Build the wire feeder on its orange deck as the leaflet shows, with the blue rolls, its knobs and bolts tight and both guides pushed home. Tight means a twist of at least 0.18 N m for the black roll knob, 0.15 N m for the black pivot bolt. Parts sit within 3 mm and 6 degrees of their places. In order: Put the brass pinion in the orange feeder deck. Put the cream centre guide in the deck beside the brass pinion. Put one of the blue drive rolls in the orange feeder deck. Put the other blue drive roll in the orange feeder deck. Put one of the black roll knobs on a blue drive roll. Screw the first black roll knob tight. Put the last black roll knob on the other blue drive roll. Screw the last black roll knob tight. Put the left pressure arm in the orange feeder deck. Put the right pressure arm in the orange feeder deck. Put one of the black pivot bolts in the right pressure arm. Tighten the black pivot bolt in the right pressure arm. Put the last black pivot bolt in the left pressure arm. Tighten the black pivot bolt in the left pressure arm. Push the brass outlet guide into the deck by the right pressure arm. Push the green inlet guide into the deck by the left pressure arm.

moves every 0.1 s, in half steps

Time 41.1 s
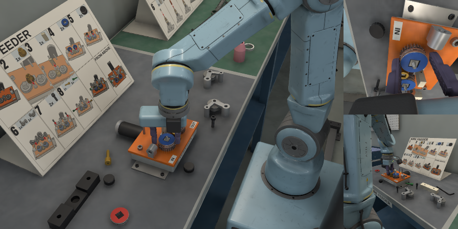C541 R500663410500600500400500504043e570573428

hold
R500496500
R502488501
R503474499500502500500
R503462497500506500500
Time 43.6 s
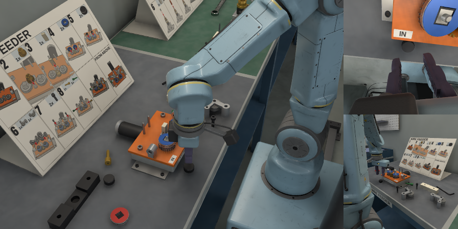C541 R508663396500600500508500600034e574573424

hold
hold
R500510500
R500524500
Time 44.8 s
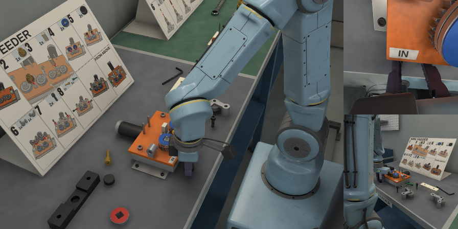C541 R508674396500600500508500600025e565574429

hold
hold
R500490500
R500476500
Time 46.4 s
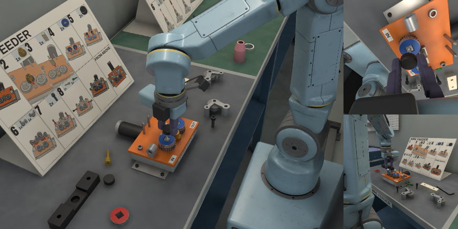C541 R499653408500600500421500561024e573573426

R497512503500490500500
R499510502
R500508500
R500504500
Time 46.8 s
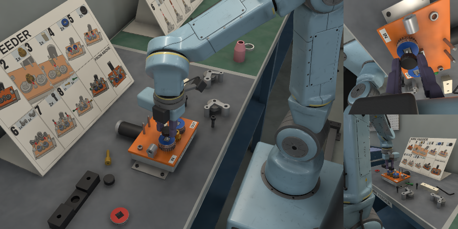C541 R498655409500600500418500557024e571573427

hold
hold
R500500500
R500504500
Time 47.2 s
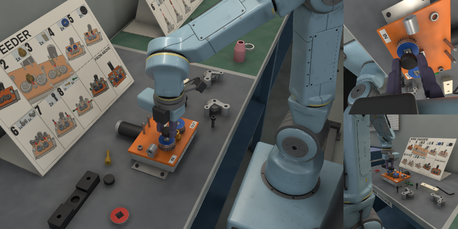C541 R498655409500600500418500557024e571573427

R498506499
R498508499
R500508500
R500510500
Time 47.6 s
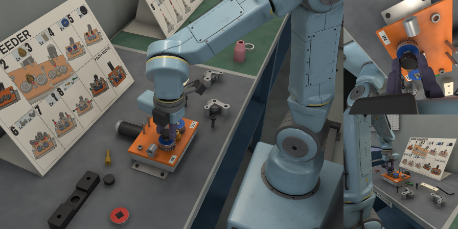C541 R498657409500600500418500557024e571573428

R500508500
hold
hold
R499502497500528500500
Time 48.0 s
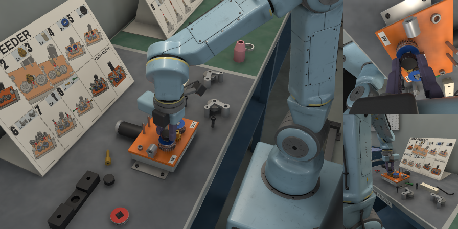C541 R498657409500600500419500559024e570573428

R495502496500560500500
R493502495500580500500
R492502494500592500500
R491504496500596500500
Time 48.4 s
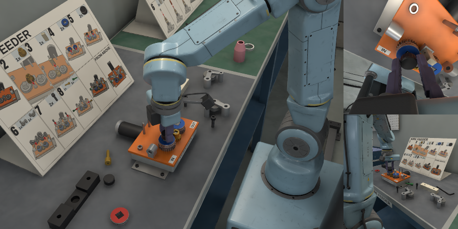C541 R496657408500600500469500595024e569574428

R490502498500598500500
R489502500500598500500
R490502502500598500500
R490502504500598500500
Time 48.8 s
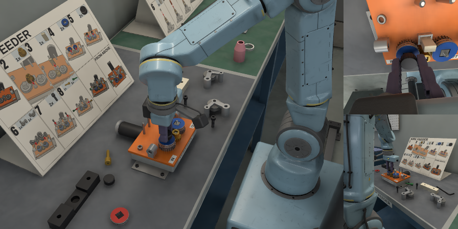C541 R494658408500600500540500592024e566574429

R491502505500602500500e487502510
R491502507500602500500
R492502508498602499500
R494502508498602499500
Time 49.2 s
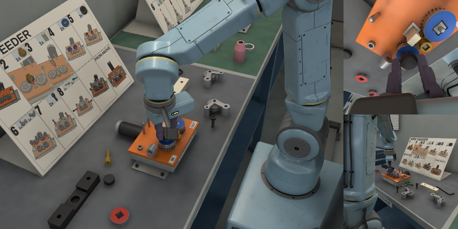C541 R493658410500600500592500539024e565574430

R495502511500604500500
R498502510500604500500
R500504511500602500500
R502502510500600500500
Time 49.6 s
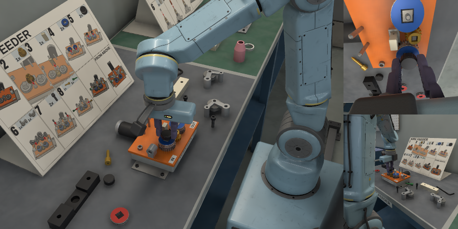C541 R493658412500600500593500464024e565574430

R503502508500598500500
R504502506500576500500
R503502503500546500500
R499502502500524500500
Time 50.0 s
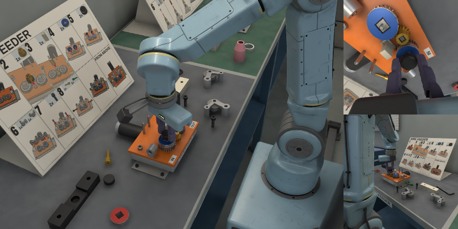C541 R494658413500600500566500425024e567574429

hold
hold
R500500500
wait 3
R500500500500500500514
R500500500500500500507
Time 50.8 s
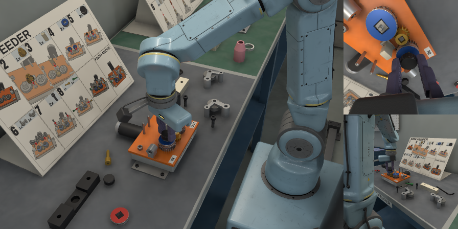C541 R494658413500600500565500424025e567574429

hold
hold
hold
R498496499500492500500
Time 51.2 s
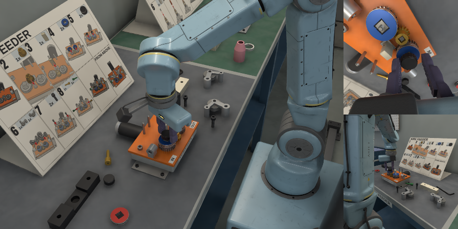C541 R494658413500600500565500424031e567574429

R494492500500478500500
R492490499500460500500
R493494497500442500500
R497500492500424500500
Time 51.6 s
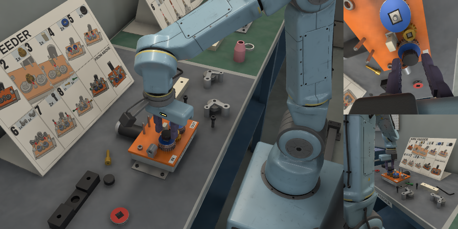C541 R492656413500600500587500452031e566574429

R496502488500406500500
R497500486500396500500
R499500487500398500500
R503500488500398500500
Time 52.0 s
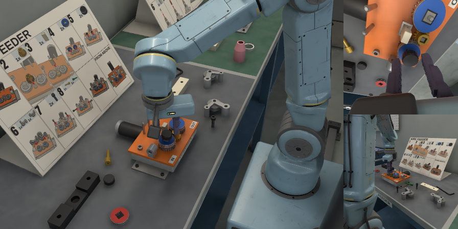C541 R492656410500600500597500525031e565574429

R505500489500398500500
R506500490500398500500
R508500490500400500500
R512500492500400500500
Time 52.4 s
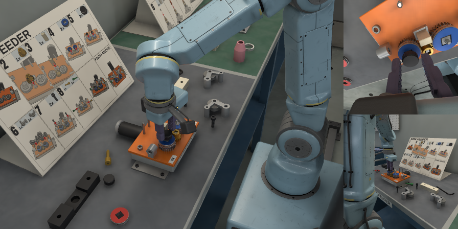C541 R493656408500600500553500585031e565574429

R513500495500402500500
R512500496500402500500
R511500500500404500500
R513500501500404500500
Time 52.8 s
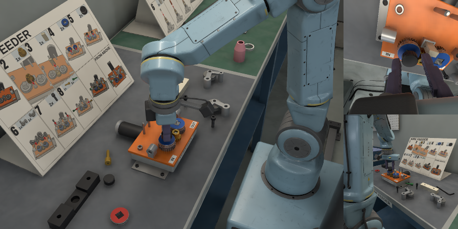C541 R496656407500600500482500598031e568574428

R512500503499406502500
R510500506499406502500
R510500508500406500500
R507498509500408500500
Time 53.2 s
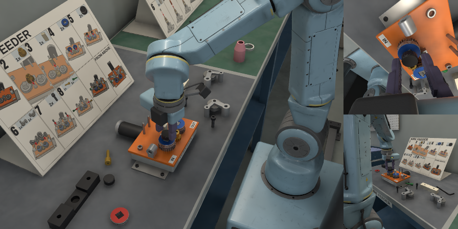C541 R498656408500600500422501563031e571573427

R506498511500406500500
R504500510500406500500
R502500512500406500500
R502500512499408502500
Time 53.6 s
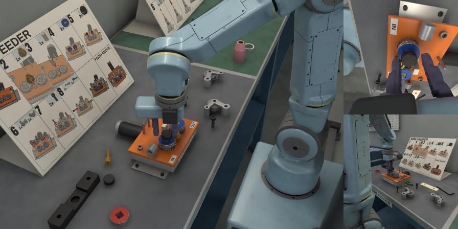C541 R499656411500600500400500498031e572573427

R499500513499406502500
R497500512500404500500
R494502510500410500500
R493506506500432500500
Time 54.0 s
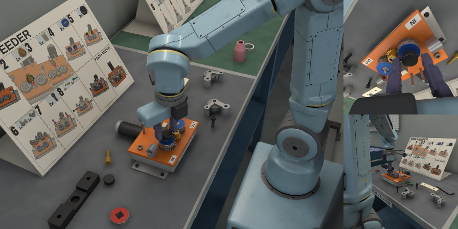C541 R498656413500600500423500436031e572573427

R493508501500458500484
R496506498500482500500
hold
R500502500500500500500
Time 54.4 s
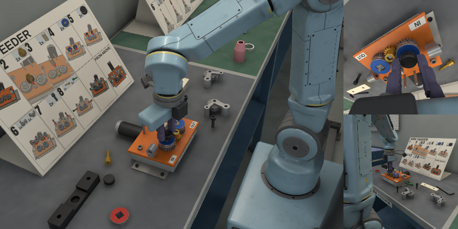C541 R498657413500600500432500426025e571573428

R501502498500504500500
R502502496500528500500
R504502495500556500500
R506502492500578500500
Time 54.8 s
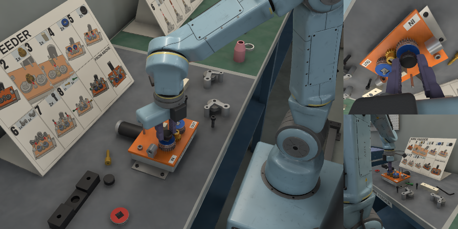C541 R498657412500600500415500448024e571573428

R504502491500590500500
R503502488500596500500
R500502489500596500500
R498502488500596500500
